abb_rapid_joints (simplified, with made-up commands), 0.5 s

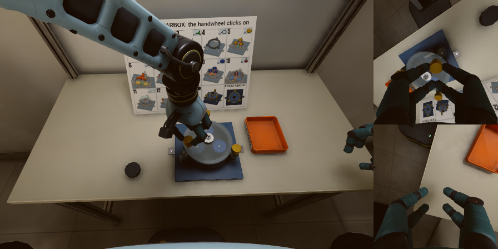R joints 7 147 -37 130 -45 44 156, 301 -430 138, 2 1 -100, 94 35 3, 27, tips 19 -22 131, 19 22 131, -19 22 131, -19 -22 131. L joints 148 -5 -140 110 -14 40 109, 368 -19 140, -4 -12 -99, 47 87 -13, 20, tips 19 18 131, 19 -17 131, -19 -6 127, -19 5 127. Torso joints 699. Base. Head -1 56. Camera 124 -3 538, 56 -1 -83, -2 -100 0
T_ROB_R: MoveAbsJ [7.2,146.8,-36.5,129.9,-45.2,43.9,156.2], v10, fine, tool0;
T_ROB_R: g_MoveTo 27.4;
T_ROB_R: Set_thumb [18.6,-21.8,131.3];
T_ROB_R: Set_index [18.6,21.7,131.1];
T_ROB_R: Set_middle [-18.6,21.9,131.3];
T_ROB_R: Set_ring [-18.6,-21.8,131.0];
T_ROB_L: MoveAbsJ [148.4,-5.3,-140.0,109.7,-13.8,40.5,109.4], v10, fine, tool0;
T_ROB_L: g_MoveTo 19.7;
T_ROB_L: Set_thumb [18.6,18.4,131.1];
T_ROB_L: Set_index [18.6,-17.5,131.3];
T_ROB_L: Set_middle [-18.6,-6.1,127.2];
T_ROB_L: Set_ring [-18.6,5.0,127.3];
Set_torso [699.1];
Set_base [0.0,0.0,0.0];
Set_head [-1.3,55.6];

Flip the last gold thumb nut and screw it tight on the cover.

T_ROB_R: MoveAbsJ [6.1,146.8,-35.5,129.5,-46.0,44.9,157.8], v10, fine, tool0;
T_ROB_R: Set_thumb [18.7,-21.9,131.3];
T_ROB_R: Set_middle [-18.6,22.2,131.1];
T_ROB_R: Set_ring [-18.6,-21.7,131.0];
T_ROB_L: MoveAbsJ [147.4,-10.0,-138.9,110.2,-21.8,40.6,117.9], v60, fine, tool0;
T_ROB_L: g_MoveTo 5.0;
T_ROB_L: Set_thumb [18.6,2.6,125.6];
T_ROB_L: Set_index [18.6,8.7,119.4];
T_ROB_L: Set_middle [-18.6,6.2,120.7];
T_ROB_L: Set_ring [-18.6,-7.4,120.3];
Set_base [0.0,0.1,0.0];
